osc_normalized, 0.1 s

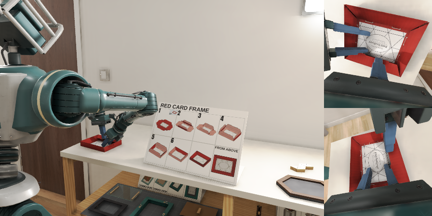R 492 32 817, -1 66 -75, 100 2 1, 35. L 532 86 835, 1 -21 -98, 1 98 -21, 0. Base. Camera -461 -854 1287, 85 48 -21, 50 -87 1

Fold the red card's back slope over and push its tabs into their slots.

[0.000, 0.000, 0.000, 0.000, 0.000, 0.000, 0.36, 0.010, 0.000, -0.021, 0.000, 0.000, 0.000, 1.00, 0.000, 0.000, 0.000]
